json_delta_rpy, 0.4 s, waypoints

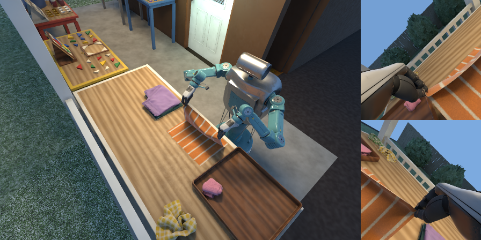R 605 -159 1008, 20 3 -98, 97 12 20, 0, tips 14 41 124, 21 47 125, 5 43 122. L 602 185 1008, 20 -2 -98, -98 6 -20, 0, tips 10 -45 123, 21 -51 126, 5 -56 124. Base. Camera 1242 539 1970, -41 -48 -77, -79 61 4

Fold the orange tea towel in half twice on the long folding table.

{"right": {"position": {"x": 51.4, "y": -0.1, "z": -49.8}, "rotation": {"roll": -0.7, "pitch": 3.2, "yaw": -8.6}, "thumb": {"thumb_x": 4.3, "thumb_y": 25.4, "thumb_z": -11.8}, "index": {"index_x": -2.0, "index_y": -16.3, "index_z": -8.4}, "middle": {"middle_x": -0.1, "middle_y": -2.2, "middle_z": -1.6}}, "left": {"position": {"x": 52.4, "y": 1.6, "z": -49.6}, "rotation": {"roll": 0.3, "pitch": 3.2, "yaw": 8.6}, "thumb": {"thumb_x": 7.6, "thumb_y": -21.4, "thumb_z": -9.8}, "index": {"index_x": -1.7, "index_y": 17.3, "index_z": -7.9}, "middle": {"middle_x": 0.2, "middle_y": 6.1, "middle_z": -3.0}}, "base": {"forward": 0.8, "left": 0.0, "turn_left": 0.0}}
